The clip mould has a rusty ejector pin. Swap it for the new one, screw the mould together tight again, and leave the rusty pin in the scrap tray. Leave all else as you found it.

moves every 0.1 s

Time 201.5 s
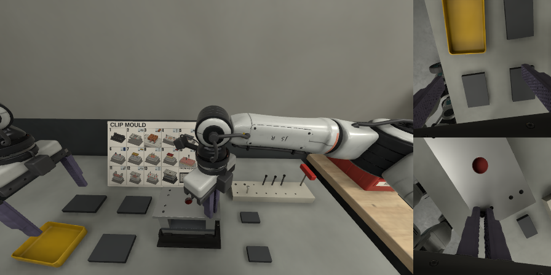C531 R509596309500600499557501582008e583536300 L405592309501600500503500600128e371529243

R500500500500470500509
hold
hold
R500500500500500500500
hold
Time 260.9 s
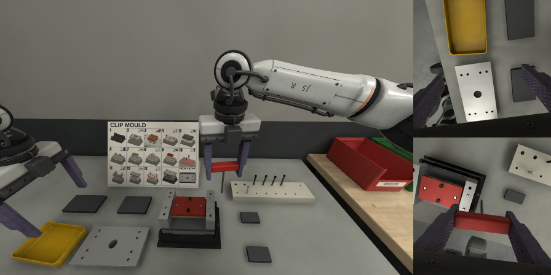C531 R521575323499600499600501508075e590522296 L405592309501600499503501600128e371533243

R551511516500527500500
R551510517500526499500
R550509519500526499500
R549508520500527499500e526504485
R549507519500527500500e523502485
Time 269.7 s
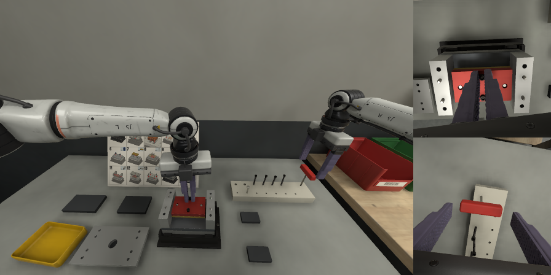C531 R609598353499600501499501400097e620536280 L492602323499600500598501518009e423523295

L501500499499448500500
L501500500499448500500
L501500500500447500500e503491498
L501500500500447500500
L501500500500448500500
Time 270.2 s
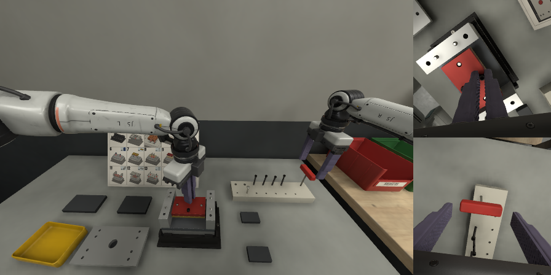C531 R609598353499600501499501400097e620536280 L491602322500600499546501589009e425518294

L501500500500448500500e503490497
L501500499501448500500
L500500499501448500500
L500500499500448499500e504488496
L500500499500448499500
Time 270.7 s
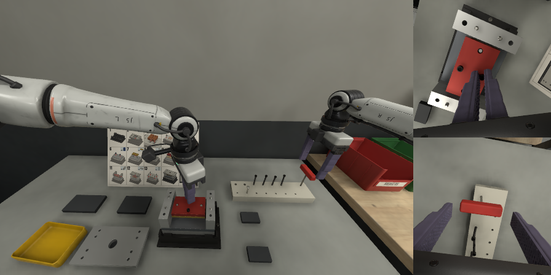C531 R609598353499600501499500400097e620536280 L491602321501600500442501582009e426512292

L500500499500448500500
L500499499500448501500
L500500499499447500500
L501500499500447500500e509487495
L501500499500448500500
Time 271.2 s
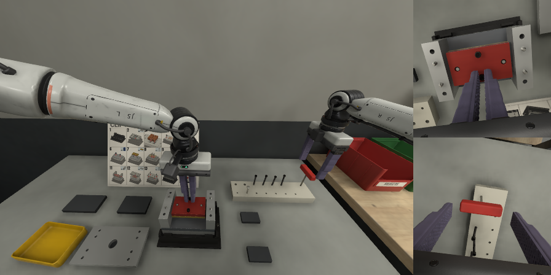C531 R609598353499600501499501400097e620536280 L493602321501600501400501495009e430506290

L501500499500448500500
L501500499500448500500e512486493
L501500499499448500500
L500500500499448500500e507493497
L500500500500448500500
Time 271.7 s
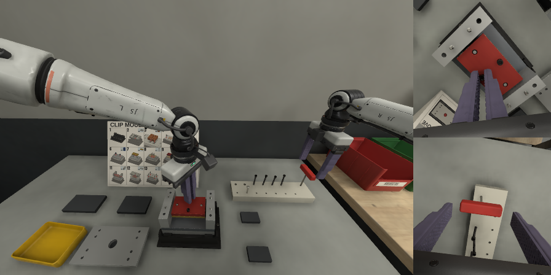C531 R609598353499600501499501400097e620536280 L493602321500600501450501413009e435500287

L500500500500448500500
L500500499500452501514
L500500499500470501508
L500500499500490500500
hold
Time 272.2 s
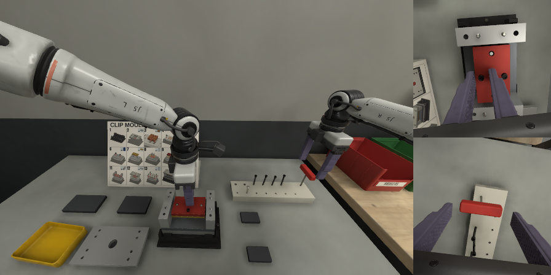C531 R609598353499600501499501400097e620536280 L493602322499600501505501400023e440495285

L500499501500500500500
hold
L500500500
hold
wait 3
L500500500500522500500
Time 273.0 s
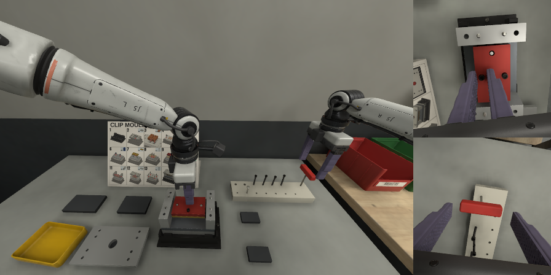C531 R609598353499600501499501400097e620536280 L493602322499600501505501400017e440495285

L500500500500543500500
L500500500500550500500
L500500500500550500500
L500500500500551500500
L500500500500551500500
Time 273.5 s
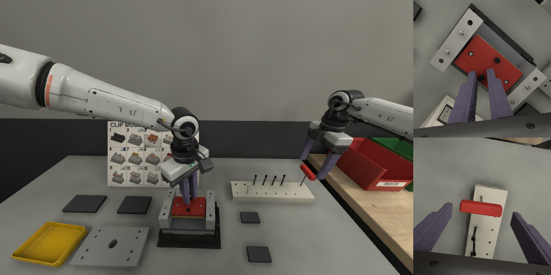C531 R609598353499600501499501400097e620536280 L493602321500600501424501435017e433502289

L500500501500550500500
L500500500500550500500
L500500500500551500500
L500500500500551500500
L500500500500550500500
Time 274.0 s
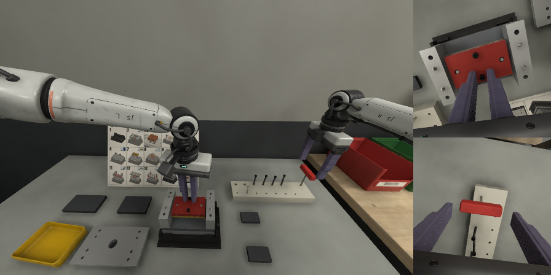C531 R609598353499600501499501400097e620536280 L492602321501600501403501526017e428510292

L500500500500550500500e495509503
L500501499500551500500
L500500500500551500500
L500500500500550500500
L500500501500550500500e497508502
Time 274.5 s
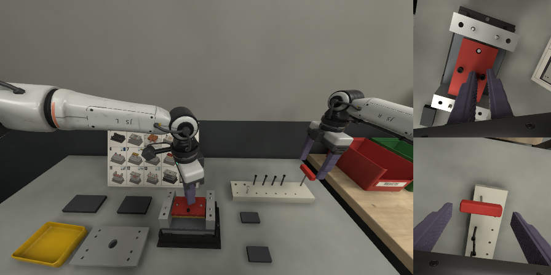C531 R609598353499600501499501400097e620536280 L491602321501600500466500594017e425516294

L501501500500551500500
L501500500499551500500
L500500500499550500500
L499500501500550500500e498507502
L499501500500551500500
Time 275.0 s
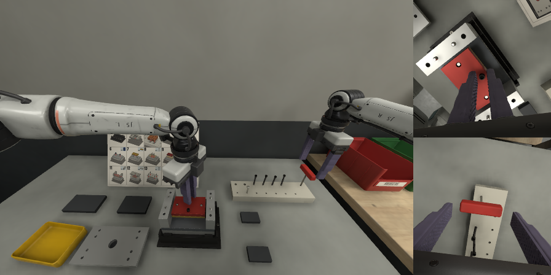C531 R609598353499600501499501400097e620536280 L491602322500600499559501581017e423521295

L500501500500551500500
L500501500500551500500
L500500500500551500500e499504501
L500500499500550500500
L500499500500550500500
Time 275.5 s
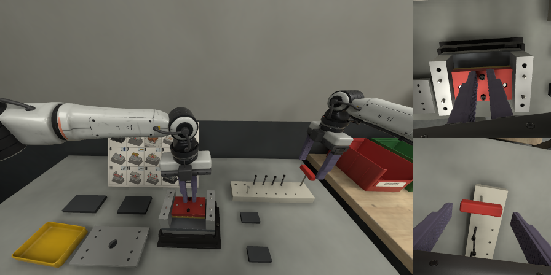C531 R609598353499600501499501400097e620536280 L492602323499600499600501497017e422525296

L499500500500551500500
L500500500500547500500
L500500500500529500500
hold
hold
